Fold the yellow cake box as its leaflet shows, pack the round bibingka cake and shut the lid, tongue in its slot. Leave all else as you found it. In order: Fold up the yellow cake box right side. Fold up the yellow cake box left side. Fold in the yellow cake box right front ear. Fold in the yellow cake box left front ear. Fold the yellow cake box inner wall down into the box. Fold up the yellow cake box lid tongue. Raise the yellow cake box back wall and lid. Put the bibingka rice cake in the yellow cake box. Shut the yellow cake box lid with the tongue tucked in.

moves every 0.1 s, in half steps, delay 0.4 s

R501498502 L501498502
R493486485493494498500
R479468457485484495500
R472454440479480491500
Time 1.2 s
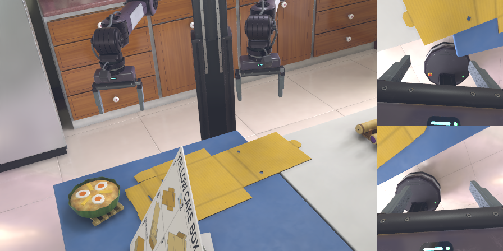C531 R435655529500600500400500500110e450601619 L538659539500600500400500500110e564602626

R468452435478478493500
R468452435478478493500
R468452438478478493500
R470452441478478493500
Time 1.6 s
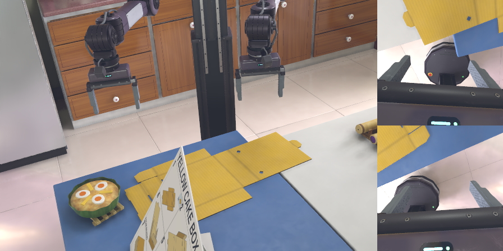C531 R432651523503600493400503492110e452601616 L538659539500600500400500500110e564602626

R469452440478478493500
R470452438477478491500
R470452438477478491500
R469450440478478493500
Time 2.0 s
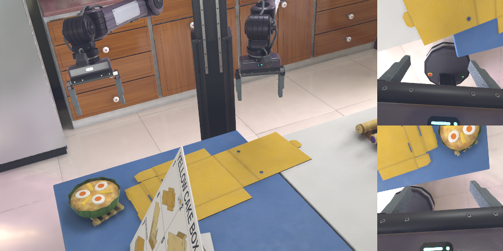C531 R426642510511597479403506477110e456598604 L538659539500600500400500500110e564602626

R466448439478478493500
R469448440478478493500
R470448441478480493500
R472448443478480493500
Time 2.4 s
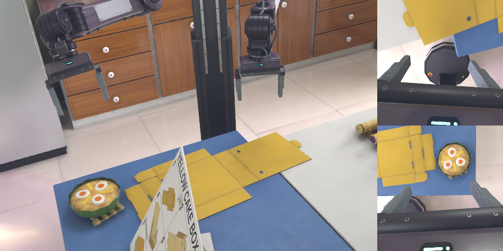C531 R419632496522591466409507459110e456591589 L538659539500600500400500500110e564602626

R472448443478478493500
R479460457482484494500
hold
R501496502
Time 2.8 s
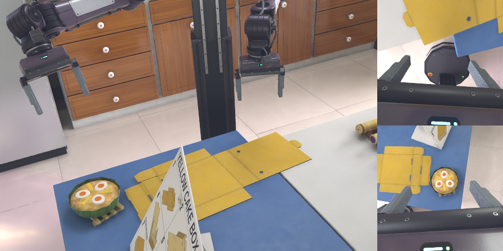C531 R411620481536582455419504442110e449580575 L538659539500600500400500500110e564602626

hold
L503500503
hold
R503498503
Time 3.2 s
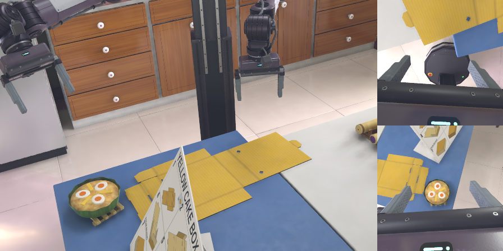C531 R407614473543576451425500434110e440571569 L538659539500600500400500500110e564602626

R504496505
R505496506
hold
hold
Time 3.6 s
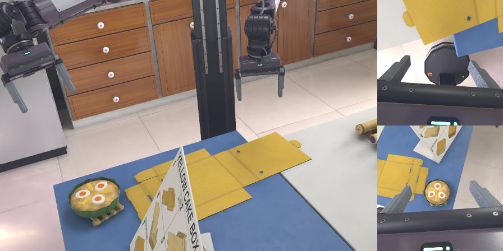C531 R407614473543576451425500434110e440571569 L538659539500600500400500500110e564602626

hold
R511504519502492506500 L486496496497512503500
R523510536505484512500 L471494488494526505495
R529514543506482513500 L464492486492530507500
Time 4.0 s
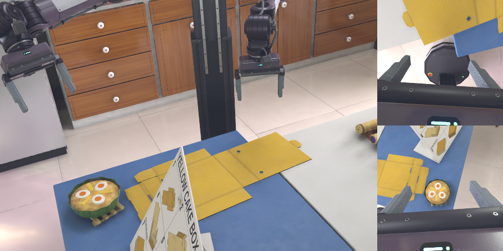C531 R408614473543576451425500434110e441572569 L538659539500600500400500500110e564602626

R529514543505482515500 L465492488492530507493
R530514540505482515500 L465492488492530507500
R530514540506482513500 L465492488494528508495
R527514540506482513500 L464492486492528509500
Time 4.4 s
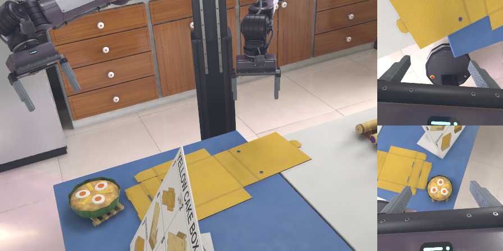C531 R410615477542579455429498430110e443574570 L535659538498600498400499509110e563602626

R527514540506480513500 L464492486491530508500
R527514543506480513500 L464492489492530507500
R527514543506482513500 L467492489492528507495
R528514542505482512500 L465492488492528507500
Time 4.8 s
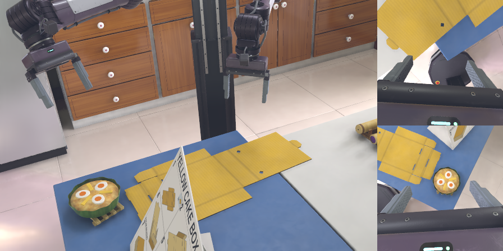C531 R416619487538586465441493420110e449579574 L526657534491599494406494534101e559601624

R527514537505484512500 L468492488492528507500
R517508522504490507500 L481494493497518505500
hold
R503498503 Le507500486
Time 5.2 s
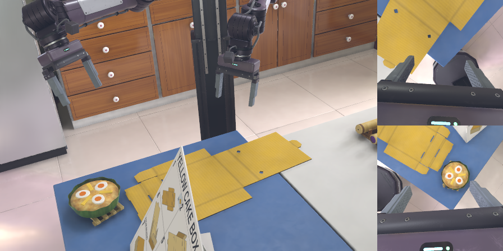C531 R422623496533591474453492412110e455583578 L517656531485598490417492555096e555601622

R510502515501494504500 L489496499497508503503
R521508530504486510500 L477494491494520505500
R518508527505488509500 L479494494495518504500
R508502512 L493496501498508501495e500496484
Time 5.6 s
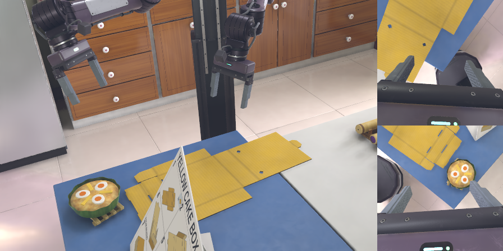C531 R424625499531592478459491409110e458585581 L513655529481598490423491564096e552600620

L498498501500502500493
R509502513501496504500 L490496495497508503500
R521508530504488510500 L475494492494520505500e496496471
R519508528502488509500 L478494496495520504500
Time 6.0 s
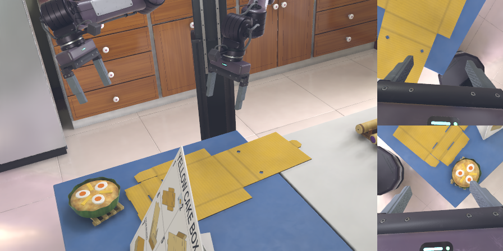C531 R427626503527594482466492406110e460587584 L510654528478597490431492572099e552600618

Le505496475
R504498505 L500498503500502503497e510496478
R509504513503494503500 L492496497497508503500
R518510530505486509500 L475494492495520504500
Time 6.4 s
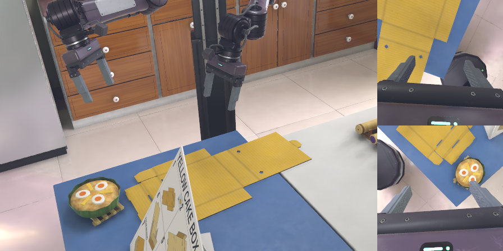C531 R429628507524596485472492404110e461588586 L506654526475596489438492578092e552599614

R516508528504488510500e502514524 L476494494495520504500
Re494514524
Re487512519
Re487512516 L501498502
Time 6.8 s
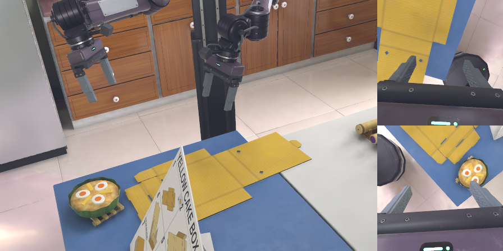C531 R431629509522597487476492403110e463589588 L504653525473596490443493582089e554599611

Re486510515 L501498502
Re486508515
Re485508513
hold
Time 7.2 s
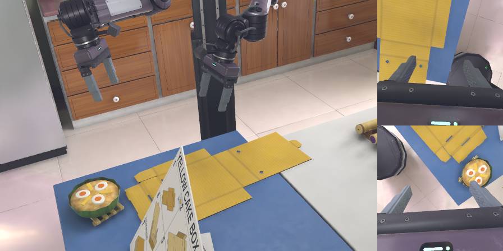C531 R432630512519598489480493402110e463592593 L501653525471595490449493586089e553598608

R506502510501496502500e488508513 L494496500500506503503
R517506525504490507500 L479494494497518505500
R523512536505484515500 L468492491492526507496e503488461
R526514539505482515500 L465492490492528507500
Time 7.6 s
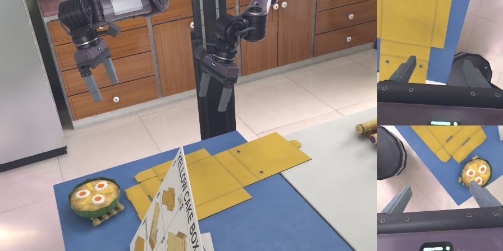C531 R432630512519597489480493402110e461594597 L501653525471595490449493586089e553598608

R525514542506482513500 L467492489492530507493e506482452
R525514542506482513500 L465490490492530507500
R524514540506482513500 L468490491492528507500
R524514540506482513500 L464490492494530508500
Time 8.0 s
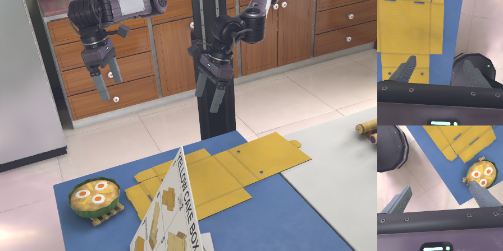C531 R435632517513599493489494401110e459597603 L496652523466594491462495592092e552597604

R520510533504486510500 L474492494495524507500
R512504516501492504500 L487494498
L498496501498502501503
hold
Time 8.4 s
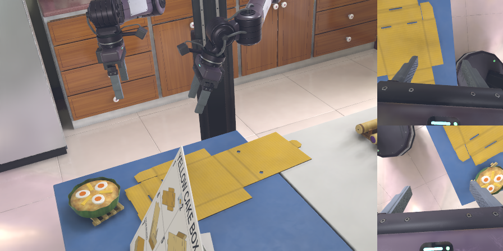C531 R440635525505600498502498400110e457600612 L489650520461592494481498598082e552593596

hold
hold
L501500502500500500503
L501500502500500500495
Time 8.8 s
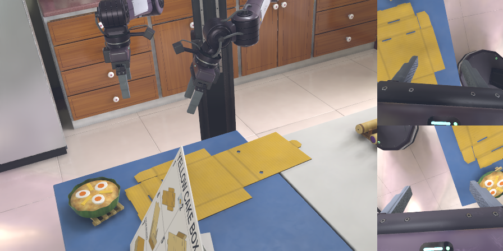C531 R442637529500600500509500400110e456601616 L485649519458591497492500600082e551591592

hold
hold
L503498503500500500505
hold
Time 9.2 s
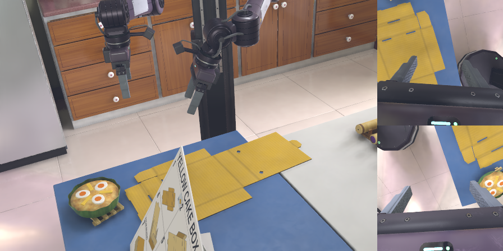C531 R442637529500600500509500400110e456601616 L485650519458591497492500600085e551591592

B504495500
B513484500
B522473500
L490502495 B530464500
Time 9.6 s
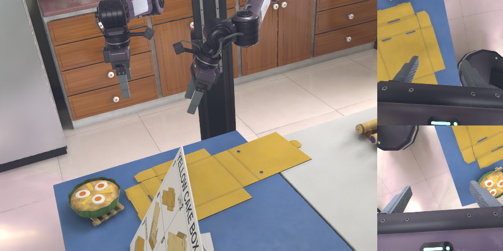C531 R442637528500600500509500400110e456601616 L486650519458591497492500600080e551591592

B535457499
B537454499
B535457500
B531462500
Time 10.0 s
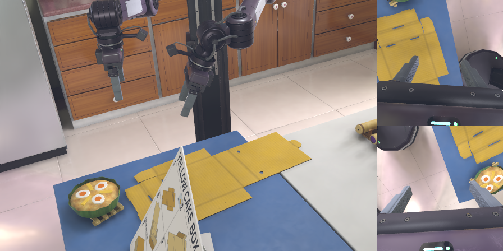C531 R436636523500600499509499400110e450601610 L479649513457590496492500600080e545591586

B524470500
B516480500
B507491500
B501499507
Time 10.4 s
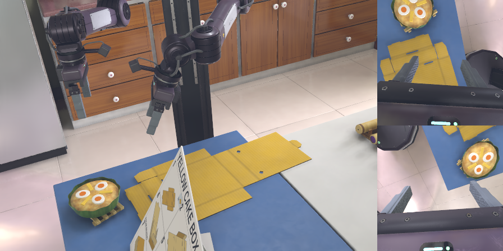C531 R414637505501600500509500400110e431601595 L457650496458591497492500600080e526591571

B499501522
B500501539
B500500552
B500500561
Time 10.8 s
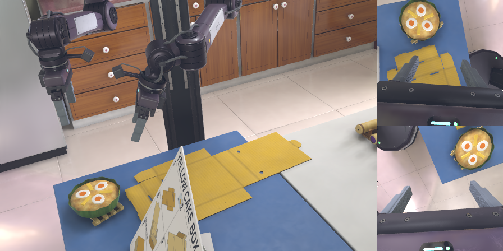C531 R407637500501600500509500400110e421601588 L450650490458591497492500600080e516591564

B500499566
B500499566
B500500562
B500500553
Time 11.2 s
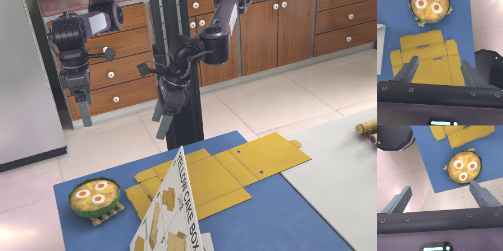C531 R424637493500600500521500402110e425601582 L468650489459591491479500598080e522591569

B500500540
B500500524
hold
hold
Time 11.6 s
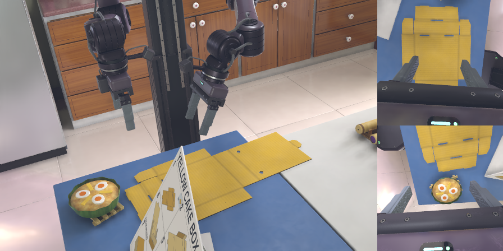C531 R448637486500600500540500408110e433601574 L492650490461591483461500592080e531591579

hold
hold
hold
hold
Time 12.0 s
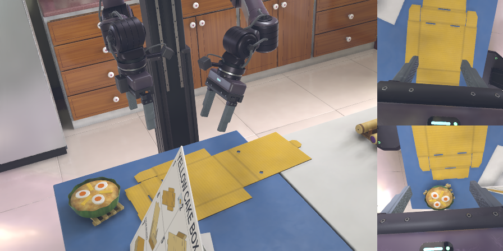C531 R457637484500600500546500411110e437601570 L500650492462591481455500589080e534591584

R501504502 L503504503
R500514503e500516494 L500514503e502514496
R500528503e500534494 L500528503e500532494
R500542503e500542494 L500542503e502540496
